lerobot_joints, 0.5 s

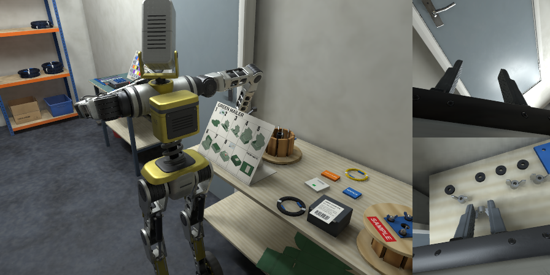R joints -3 94 -63 95 21 -53 -32, 181 -690 825, 1 -74 -67, -100 -2 0, 23. L joints 72 10 -79 114 3 -42 34, 405 -205 1205, 50 -87 0, 71 41 57, 62. Torso joints 471. Base. Camera -1032 486 1620, 74 -49 -46, -56 -83 -2
{"right_j1.pos": -2.9, "right_j2.pos": 94.0, "right_j3.pos": -62.6, "right_j4.pos": 94.5, "right_j5.pos": 21.5, "right_j6.pos": -52.9, "right_j7.pos": -31.6, "right_grip.pos": 21, "left_j1.pos": 72.4, "left_j2.pos": 10.0, "left_j3.pos": -78.6, "left_j4.pos": 113.8, "left_j5.pos": 3.1, "left_j6.pos": -42.2, "left_j7.pos": 33.7, "left_grip.pos": 57, "t1.pos": 470.6, "forward.pos": 0.0, "left.pos": 0.0, "turn_left.pos": 0.0}

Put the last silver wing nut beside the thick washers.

{"right_j1.pos": -3.0, "right_j2.pos": 95.1, "right_j3.pos": -62.9, "right_j4.pos": 96.4, "right_j5.pos": 20.8, "right_j6.pos": -53.1, "right_j7.pos": -30.3, "right_grip.pos": 39, "left_j1.pos": 72.4, "left_j2.pos": 10.0, "left_j3.pos": -78.6, "left_j4.pos": 113.8, "left_j5.pos": 3.1, "left_j6.pos": -42.2, "left_j7.pos": 33.7, "left_grip.pos": 57, "t1.pos": 470.6, "forward.pos": 0.0, "left.pos": 0.0, "turn_left.pos": 0.0}
